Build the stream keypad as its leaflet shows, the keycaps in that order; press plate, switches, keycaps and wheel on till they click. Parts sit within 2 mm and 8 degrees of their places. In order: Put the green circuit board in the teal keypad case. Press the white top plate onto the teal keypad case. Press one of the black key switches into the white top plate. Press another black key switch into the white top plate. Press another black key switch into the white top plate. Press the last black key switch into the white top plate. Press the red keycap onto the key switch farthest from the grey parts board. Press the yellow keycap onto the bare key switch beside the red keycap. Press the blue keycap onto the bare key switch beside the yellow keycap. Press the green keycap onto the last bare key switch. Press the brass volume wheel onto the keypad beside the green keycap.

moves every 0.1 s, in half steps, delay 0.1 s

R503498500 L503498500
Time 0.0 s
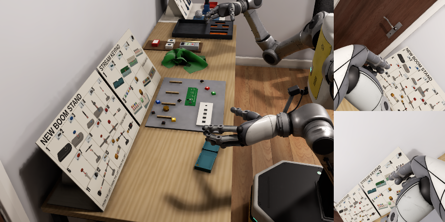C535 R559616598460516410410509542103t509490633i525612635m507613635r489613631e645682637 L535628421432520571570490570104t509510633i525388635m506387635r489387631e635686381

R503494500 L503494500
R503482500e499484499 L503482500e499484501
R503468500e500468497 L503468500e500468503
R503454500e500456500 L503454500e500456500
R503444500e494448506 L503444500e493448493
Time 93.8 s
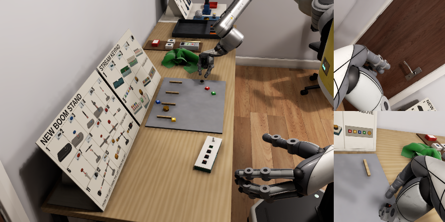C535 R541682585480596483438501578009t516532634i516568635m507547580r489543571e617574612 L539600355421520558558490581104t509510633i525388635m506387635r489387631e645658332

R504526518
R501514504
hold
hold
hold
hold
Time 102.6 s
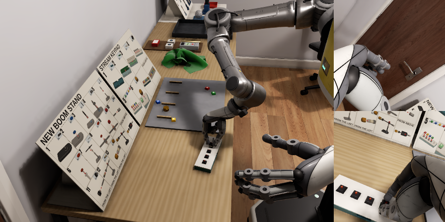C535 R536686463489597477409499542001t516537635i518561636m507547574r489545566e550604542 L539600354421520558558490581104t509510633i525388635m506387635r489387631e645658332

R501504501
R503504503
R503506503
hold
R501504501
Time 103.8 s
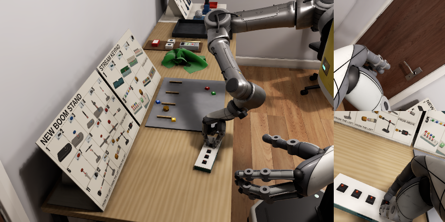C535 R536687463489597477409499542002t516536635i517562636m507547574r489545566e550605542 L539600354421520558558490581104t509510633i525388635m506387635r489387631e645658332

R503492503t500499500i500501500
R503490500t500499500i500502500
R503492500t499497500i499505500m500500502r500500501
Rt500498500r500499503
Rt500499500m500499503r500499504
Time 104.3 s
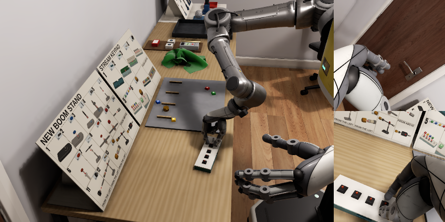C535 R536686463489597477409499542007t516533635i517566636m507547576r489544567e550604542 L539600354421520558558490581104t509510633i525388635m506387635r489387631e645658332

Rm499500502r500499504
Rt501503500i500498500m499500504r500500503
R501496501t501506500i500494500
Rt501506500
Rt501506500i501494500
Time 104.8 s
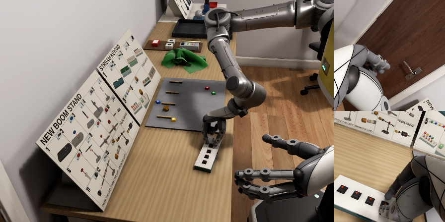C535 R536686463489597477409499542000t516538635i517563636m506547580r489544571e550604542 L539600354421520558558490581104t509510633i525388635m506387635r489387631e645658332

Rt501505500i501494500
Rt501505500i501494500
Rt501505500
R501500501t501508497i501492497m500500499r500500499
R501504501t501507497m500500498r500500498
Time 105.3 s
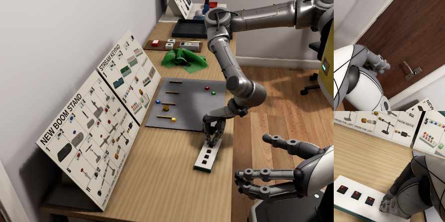C535 R536686463489597477409499542000t517543635i518557636m506547580r489544571e550604542 L539600354421520558558490581104t509510633i525388635m506387635r489387631e645658332

R501508501t501510497i501490497m500500497r500500497
R503512503t501509498i501492498
R503516503t501509498m500500498
R503518503t501508497i502491497
R501520501t501510497i501493498
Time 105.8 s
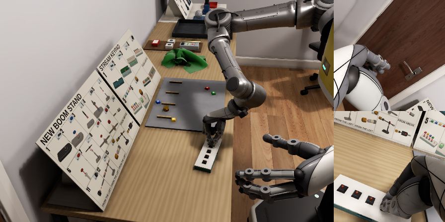C535 R536687463488596476409499542000t517543635i518554635m506547577r489544568e550605542 L540600354421520558558490581104t509510633i525388635m506387635r489387631e645658332

R503520503
hold
hold
R501512504
R501504504
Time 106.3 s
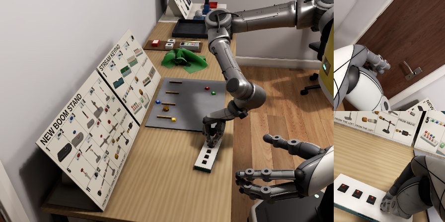C535 R536687463488596476409499541000t517544635i518555636m506547576r489544568e550605542 L540600354421520558558490581104t509510633i525388635m506387635r489387631e645658332

R503494506501500499500
R504486504
R503480503t500508498i501493498
R501476501t501505498i501495498
R503480500i501496499m500500501
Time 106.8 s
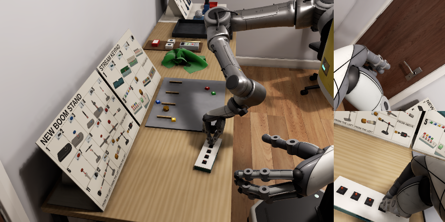C535 R536684463489597477409500541000t517545635i518554635m506547576r489544568e550603542 L539600354421520558558490581104t509510633i525388635m506387635r489387631e644658332

R503488500t500502499i500501500m500500502r500500501
Rr500500502
R501496501t501508498i500495498
Rt501505499i500499500m500500501
Rt501504499i500501500
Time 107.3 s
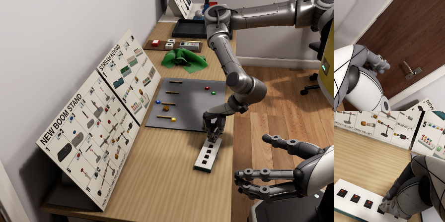C535 R536682463489597477409500541000t517542635i518554635m506547578r489544570e549601542 L539600354421520558558490581104t509510633i525388635m506387635r489387631e645657332

Rt501504499m500500501r500500501
Rt501513496i501491497m500501500r500500499
Rt501504499i500500501r500500499
Rr499500500
Rt502513496i502490497r500500501
Rt502521492i503481492m500500498r500500498
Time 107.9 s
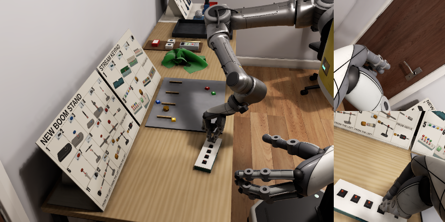C535 R536682463489597477409500541000t517543635i518555636m506548579r489544570e549601542 L539600354421520558558490581104t509510633i525388635m506387635r489387631e645658332

Rt502515495i502487495m500500497r500500497
Rt501503499i499501500m500499498r500500498
Rm500499501r500500501
Rt503525490i503477490m500500501r500500501
Rt504530487i505471486m500500497r500501498
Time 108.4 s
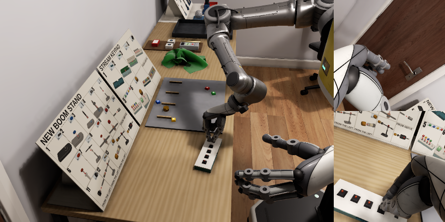C535 R536682463489597477409500541000t518545635i518556636m506547577r489544569e549601542 L539600354421520558558490581104t509510633i525388635m506387635r489387631e645658332

R503496503t503527488i504473487
R503488509499500501500t501513494i502488494m501500500r500500499
R504478524496502501500t498494498i498508500m500500504r500499503
R506472547491504503500t497485500i497518501m500500506r500499505
R508472572487506507500i498514500
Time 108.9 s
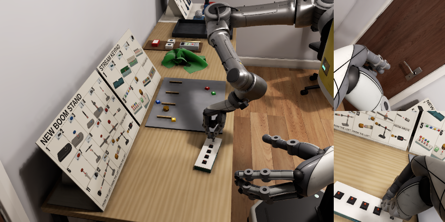C535 R537678468488596474410500543000t517540633i517562636m507547579r489543569e551598548 L539600354421520558558490581104t509510633i525388635m506387635r489387631e645658332

R509476594486506508500i499509500
R512484608484508507500
R513490612484510507500
R513494612489510505500
R510498612493508504500
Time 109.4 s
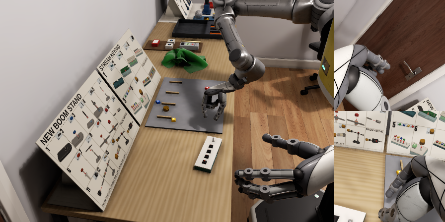C535 R539674494479591463413500549012t515530634i517571636m507547581r489543571e565594578 L539600354421520558558490581104t509510633i525388635m506387635r489387631e645658332

R510500612496508504500e577468595
R512500611499510501500e577464581
R512498611503510497500e578462570
R509498611507508496500e579458563
R510498609510508493500e577454554
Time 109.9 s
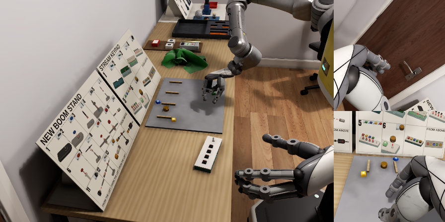C535 R542675523476591465417500556012t515530634i517571636m507547581r489543571e586584599 L539600354421520558558490581104t509510633i525388635m506387635r489387631e644658332

R509498608513510490500e566452540
R507500606517510486500e557460528
R506502608522510485500e550462524
R506508605524508482500
R506518602526508481500
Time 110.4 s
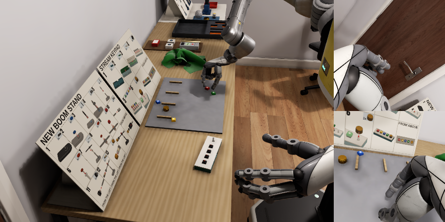C535 R544676552485597482422500562012t515530634i517571636m507547581r489543571e602574607 L539600354421520558558490581104t509510633i525388635m506387635r489387631e645658332

R506530594525508479500
R505538575523508481500
R504538554519506485500
R504532530513504490500
R501522513
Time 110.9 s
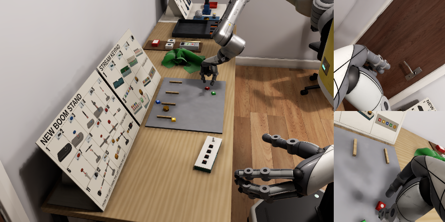C535 R546685570500600499425500567012t515530634i517571636m507547581r489543571e601575607 L539600355421520558558490581104t509510633i525388635m506387635r489387631e645658332

hold
R503504500
R501500499
hold
hold
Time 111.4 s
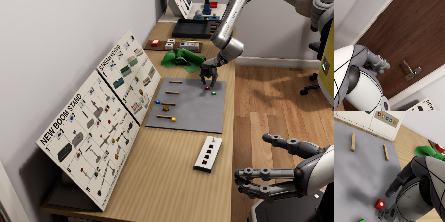C535 R546687570500600500426500567012t515530634i517571636m507547581r489543571e600577606 L539600354421520558558490581104t509510633i525388635m506387635r489387631e645658332

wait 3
R501500499
hold
hold
R503498500
hold
hold
R500504503
R500510506
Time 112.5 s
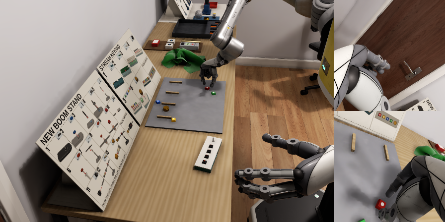C535 R546687570500600500426500567012t515530634i517571636m507547581r489543571e600577606 L539600354421520558558490581104t509510633i525388635m506387635r489387631e645658332

R500516506
R500518503
R501516501
R501510501
hold
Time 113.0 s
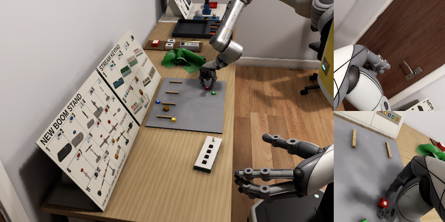C535 R545691571500600500426500567012t515530634i517571636m507547581r489543571e599580606 L539600354421520558558490581104t509510633i525388635m506387635r489387631e645658332

hold
Rt500502500i499499500
Rt501506500i500495500
Rt501506500
R503500500t501506500i501494500
Rt501505500i501494500
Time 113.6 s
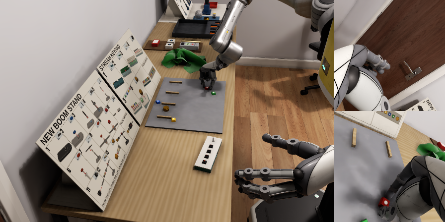C535 R545691571500600500426500567005t516536635i517567636m507547580r489543571e598580606 L539600354421520558558490581104t509510633i525388635m506387635r489387631e645658332

Rt500501499i500498499
Rt500504498i500495498m500500498r500500498
Rt500504498m500500496r500500497
Rt501506499i501494499r500500497
Rm500500497r500500497
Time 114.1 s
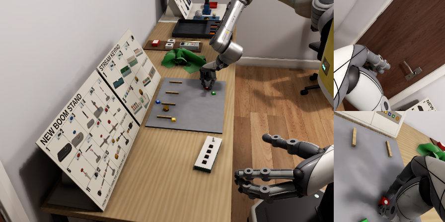C535 R545691571500600500426500567003t516537634i517565635m507547578r489543569e598580606 L539600354421520558558490581104t509510633i525388635m506387635r489387631e645658332

Ri501495499m500500497r500501497
hold
hold
R501498499
R501496499
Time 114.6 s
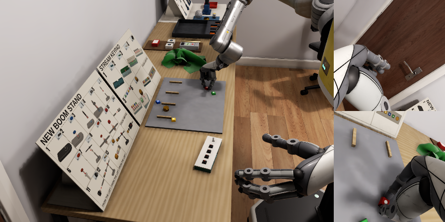C535 R545691571500600500426500567003t516537635i517565636m507547575r489544566e598580606 L539600354421520558558490581104t509510633i525388635m506387635r489387631e645658332

R501490501e497490497
R501482501
R503476500
R503474500
R501478501
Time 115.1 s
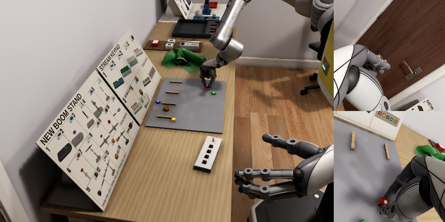C535 R546687571500600500426500567002t516537635i517565636m507547575r489544566e600576606 L539600354421520558558490581104t509510633i525388635m506387635r489387631e645658332

R500484500
hold
hold
hold
R502490493
R500480486
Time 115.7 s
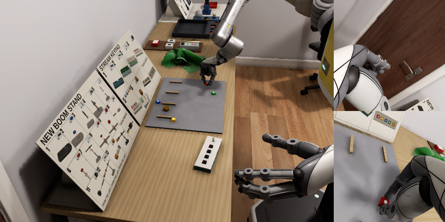C535 R545685571500600500426500567002t516537635i517565636m507547575r489544566e601575606 L539600354421520558558490581104t509510633i525388635m506387635r489387631e645658332

R498470469500498500500
R496466449500496500500
R493466426500494500500
R489470408500492500500
R488478398500492500500e422500450
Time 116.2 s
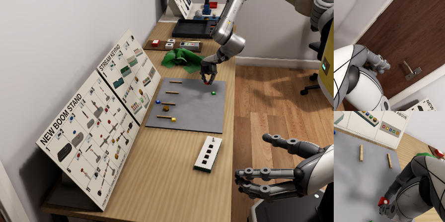C535 R544678561500600500424500565002t516537635i517565636m507547575r489544566e596573604 L539600355421520558558490581104t509510633i525388635m506387635r489387631e645658332

R488486392500492500500
R488492389500492500500
R488496387500492500500
R488498389500492500500
R488498389500492500500
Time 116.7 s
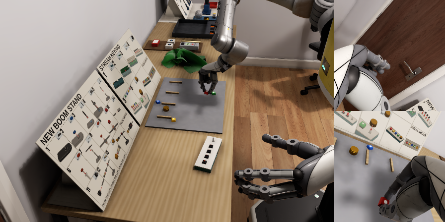C535 R540675529500600500419500559002t516537635i517565636m507547575r489544566e570578584 L539600354421520558557490581104t509510633i525388635m506387635r489387631e645658332

R490498388499492499500
R490498388499490499500e438518407
R488500389499490501500e444516401
R488500392499492501500
R488498392499492501500
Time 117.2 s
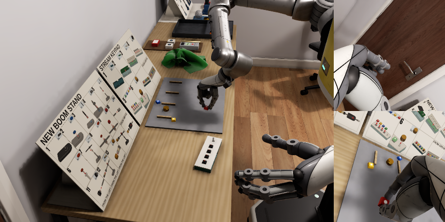C535 R536675503500600500415500553002t516537634i517565636m507547575r489544566e557582564 L539600354421520558557490581104t509510633i525388635m506387635r489387631e645658332

R490498391499492501500
R490500391499492501500
R490500391499492501500
R490500391500492500500
R488504392500492500500
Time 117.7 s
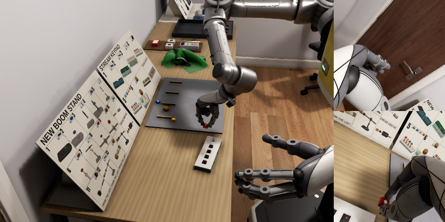C535 R532675471500600500411500546002t516537634i517565636m507547575r489544566e547587533 L539600354421520558557490581104t509510633i525388635m506387635r489387631e644658332

R488510395497490500500
R489516402496492501500
R490524421497494503500
R494528439499494501500
R498528466
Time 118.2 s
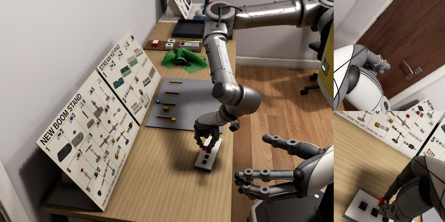C535 R529679445500600500409500541002t516537634i517565636m507547575r489544566e546593512 L539600354421520558557490581104t509510633i525388635m506387635r489387631e644658332

R500522489
R500512500
R500504503
hold
hold
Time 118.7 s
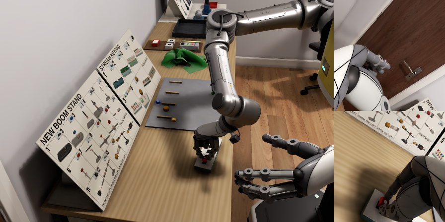C535 R528684442500600500408500539002t516537634i517565636m507547575r489544566e547596510 L539600354421520558558490581104t509510633i525388635m506387635r489387631e644658332

hold
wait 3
R501498504
hold
R503498503
hold
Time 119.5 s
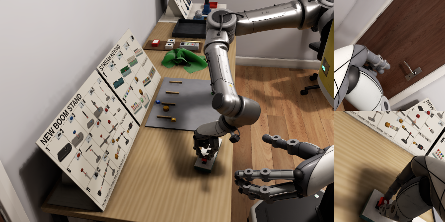C535 R528684443500600500408500539002t516537634i517565636m507547575r489544566e547595510 L539600354421520558558490581104t509510633i525388635m506387635r489387631e644658332

hold
R501500501
R501502504
R501504504
R500506503
R501508501
R501508501
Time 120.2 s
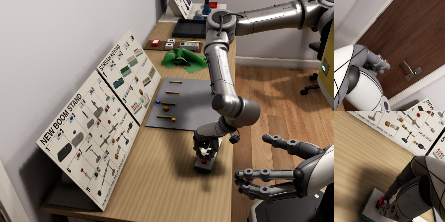C535 R528685443500600500408500539002t516537634i517565636m507547575r489544566e547597510 L539600354421520558558490581104t509510633i525388635m506387635r489387631e644658332

R503506500
R503506500
R503506503
R503506503
hold
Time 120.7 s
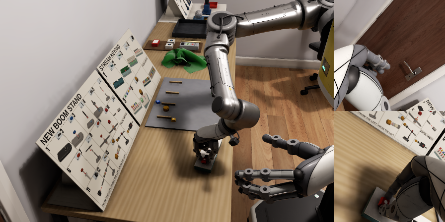C535 R528687443500600500408500540002t516537635i517565636m507547575r489544566e547597510 L539600354421520558558490581104t509510633i525388635m506387635r489387631e644658332

hold
R501500501
R501496501
R501494501
R501492501
hold
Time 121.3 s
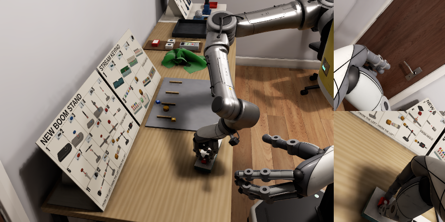C535 R528686443500600500408500539002t516537635i517564636m507547574r489544566e547597510 L539600354421520558558490581104t509510633i525388635m506387635r489387631e644658332

hold
hold
R503488503t501504499i500497499m500500499e500502503
R501476504499500501500t500501500i500499500m500500499
R495466518493498504500t500498500i500502500m500500501
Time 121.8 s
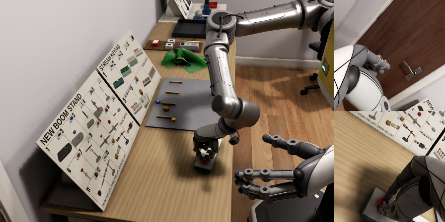C535 R528685443500600500408500539000t517539634i517562635m507547574r489544566e547597511 L539600354421520558558490581104t509510633i525388635m506387635r489387631e644658332

R491464537484494507500t499494501i499506501m500500502r500499503
R485464559476490509500t499491500i499508500m500499504r500499504
R477468577469488511500i499507500m500499504r500499504
R470476593469486511500m500500502
R467486601472486508500m500501502r500500502
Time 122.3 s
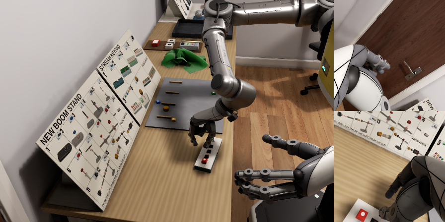C535 R523676455493598481405500532010t515531634i517570635m507546578r489543570e548589539 L539600354421520558558490581104t509510633i525388635m506387635r489387631e644658332

R465492602480484505500
R462496602486484503500
R461498601496484501500
R461500601504484499500
R461504598516486496500
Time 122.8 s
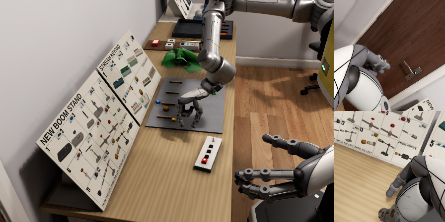C535 R514675481494595468402500518012t515530634i516571635m507547580r489543571e559584569 L539600354421520558558490581104t509510633i525388635m506387635r489387631e645658332

R462510594524486496500
R466520583528486498500
R470530573531486498500
R476534556530490499500
R484534541524492499500
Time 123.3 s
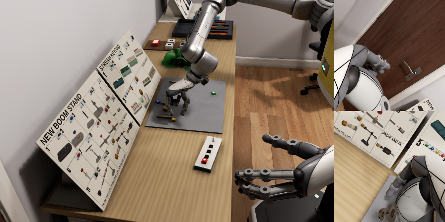C535 R505680504499600490400500505012t515530634i516571635m507547580r489543571e561578571 L539600354421520558558490581104t509510633i525388635m506387635r489387631e645658332

R492528524517494500500
R498520513
R501512504503500500500
R501506501
hold
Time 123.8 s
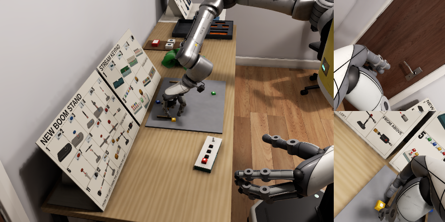C535 R503686509500600500400500502012t515530634i516571635m507547580r489543571e559580569 L539600354421520558558490581104t509510633i525388635m506387635r489387631e645658332

hold
hold
R500504503
R498512504
R498518504
R500518503
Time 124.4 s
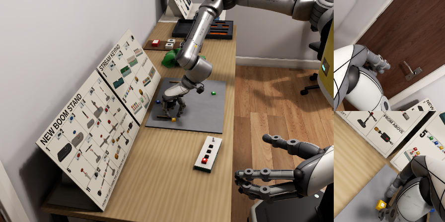C535 R503688509500600500400500502012t515530634i516571635m507547580r489543571e559582568 L539600354421520558558490581104t509510633i525388635m506387635r489387631e645658332

R503514503
R503510503
hold
hold
hold
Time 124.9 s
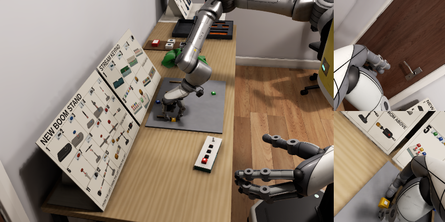C535 R502691509500600500400500502012t515530634i516571635m507547580r489543571e559584568 L539600354421520558558490581104t509510633i525388635m506387635r489387631e645658332

hold
Rt500502500i500499500
Rt501505500i500496500
hold
Rt500504500i500495500
Rt501503500i501495500
Rt501503500i501494500
